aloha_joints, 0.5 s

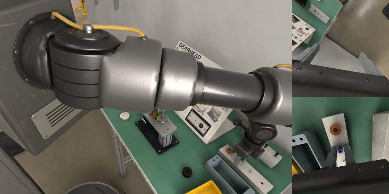R joints 76 60 -124 77 -43 2 -136, 437 -556 858, 0 0 -100, 92 -40 0, 21. L joints 118 18 -110 81 -84 28 150, 582 188 1256, 0 0 -100, 0 100 0, 110. Torso joints 895. Base. Camera -92 -473 1554, 61 41 -68, 55 -83 0
[2.054, 0.316, -1.921, 1.416, -1.460, 0.481, 2.616, 1.00, 1.324, 1.042, -2.164, 1.343, -0.754, 0.042, -2.369, 0.19, 0.895, 0.000, 0.000, 0.000]

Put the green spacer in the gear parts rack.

[2.055, 0.317, -1.920, 1.418, -1.460, 0.481, 2.617, 1.00, 1.362, 1.067, -2.160, 1.386, -0.790, 0.029, -2.365, 0.22, 0.895, 0.000, 0.000, 0.000]
